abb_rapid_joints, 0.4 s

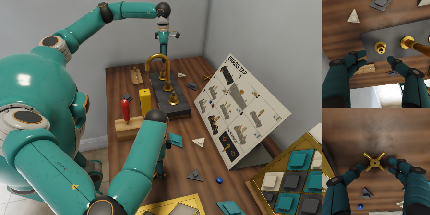R joints 80 75 -60 123 86 -87 -22, 413 -233 38, -1 0 -100, 3 100 0, 55, tips 0 -36 145, 12 35 146, -12 36 146. L joints 111 75 -79 81 -77 94 -71, 562 325 182, 0 0 -100, -23 -97 0, 47, tips 0 34 145, 12 -31 146, -12 -30 146. Torso joints 426. Base. Camera 348 -658 692, 15 74 -65, 98 -21 -2
T_ROB_R: MoveAbsJ [79.6,75.4,-59.9,123.0,85.9,-86.6,-22.5], vmax, fine, tool0;
T_ROB_R: g_MoveTo 55.0;
T_ROB_R: Set_thumb [0.0,-36.4,145.0];
T_ROB_R: Set_index [11.5,35.4,146.2];
T_ROB_R: Set_middle [-11.5,35.9,146.4];
T_ROB_L: MoveAbsJ [111.0,74.6,-78.9,81.4,-77.3,93.6,-71.2], vmax, fine, tool0;
T_ROB_L: g_MoveTo 47.2;
T_ROB_L: Set_thumb [0.0,33.7,145.2];
T_ROB_L: Set_index [11.5,-30.8,146.5];
T_ROB_L: Set_middle [-11.5,-30.4,146.2];
Set_torso [426.2];
Set_base [0.0,0.0,0.0];

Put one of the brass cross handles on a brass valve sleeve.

T_ROB_R: MoveAbsJ [79.6,75.4,-59.9,123.0,85.9,-86.6,-22.4], vmax, fine, tool0;
T_ROB_R: g_MoveTo 55.9;
T_ROB_R: Set_thumb [0.0,-37.1,145.0];
T_ROB_R: Set_index [11.5,35.9,146.2];
T_ROB_R: Set_middle [-11.5,36.4,146.4];
T_ROB_L: MoveAbsJ [111.6,74.4,-78.9,79.6,-77.2,94.4,-69.7], vmax, fine, tool0;
T_ROB_L: g_MoveTo 58.1;
T_ROB_L: Set_thumb [0.0,38.0,145.2];
T_ROB_L: Set_index [11.5,-36.9,146.4];
T_ROB_L: Set_middle [-11.5,-36.9,146.1];
Set_base [0.1,0.0,0.0];
